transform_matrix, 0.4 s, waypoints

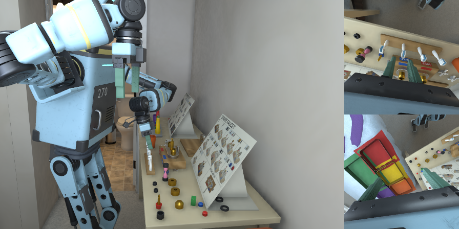R 337 -428 1232, 0 0 -100, 0 100 0, 110. L 295 11 913, 25 8 -97, -30 95 0, 31. Base. Camera 549 -1049 1317, -14 97 -22, 99 15 4
right matrix: -1.000 0.000 0.001 0.337 0.000 1.000 0.002 -0.428 -0.001 0.002 -1.000 1.232; gripper: 0.110
left matrix: -0.922 -0.298 0.247 0.295 -0.288 0.955 0.077 0.011 -0.258 0.000 -0.966 0.913; gripper: 0.031
base: 0.000 0.000 0.000

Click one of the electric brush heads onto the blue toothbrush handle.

left matrix: -0.921 -0.304 0.245 0.298 -0.293 0.953 0.079 0.015 -0.258 0.001 -0.966 0.872
